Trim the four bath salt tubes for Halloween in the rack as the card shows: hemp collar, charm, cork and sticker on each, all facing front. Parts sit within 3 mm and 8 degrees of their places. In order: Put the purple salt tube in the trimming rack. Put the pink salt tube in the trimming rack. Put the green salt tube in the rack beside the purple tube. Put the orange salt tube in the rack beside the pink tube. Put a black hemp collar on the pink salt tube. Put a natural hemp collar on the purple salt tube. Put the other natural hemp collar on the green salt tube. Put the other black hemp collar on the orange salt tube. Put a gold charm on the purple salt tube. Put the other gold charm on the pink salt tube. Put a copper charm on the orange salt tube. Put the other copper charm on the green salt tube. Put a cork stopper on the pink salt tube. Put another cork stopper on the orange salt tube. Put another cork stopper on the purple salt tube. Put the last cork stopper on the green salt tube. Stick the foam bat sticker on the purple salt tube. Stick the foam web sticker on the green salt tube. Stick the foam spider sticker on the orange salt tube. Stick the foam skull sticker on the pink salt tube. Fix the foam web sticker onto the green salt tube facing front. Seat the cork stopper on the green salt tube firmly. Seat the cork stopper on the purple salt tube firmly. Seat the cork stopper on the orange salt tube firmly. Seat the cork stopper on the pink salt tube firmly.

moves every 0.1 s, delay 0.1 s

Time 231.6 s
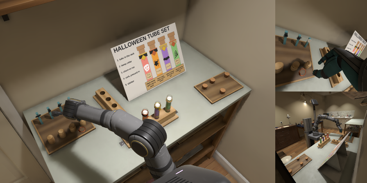C548 R444711402486599502516501599012t513520604i513552605m505537562e515645335

R486541492502531503500t500504499i500498499m500500499
R489537494502523502500t500502500i500501500m500500501
R493525496501514501500t500503500
hold
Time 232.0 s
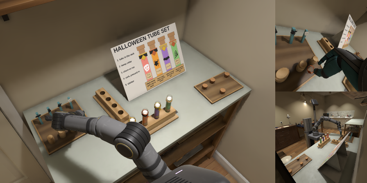C548 R440723400485599508546500589009t513523604i513552605m505536562e504652337

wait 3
R500500501
hold
hold
R499507501
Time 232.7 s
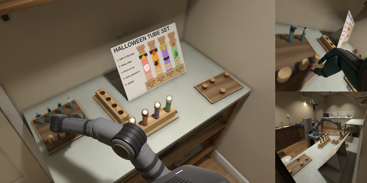C548 R439726399485599509550500587008t513524605i513554605m505537562e501655338

R498513500
R498518500e496507506
R499519500
R500517500
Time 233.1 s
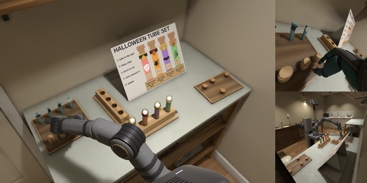C548 R438728399485599509550500587008t513524605i513554605m505537562e500656339

R500516500
R501514500
R501512500
R501509500
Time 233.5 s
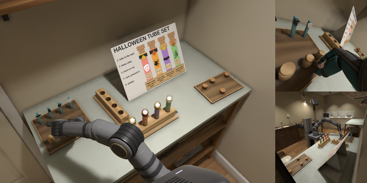C548 R438734399485599509550500587008t513524605i513554605m505537562e499657340

hold
hold
hold
hold
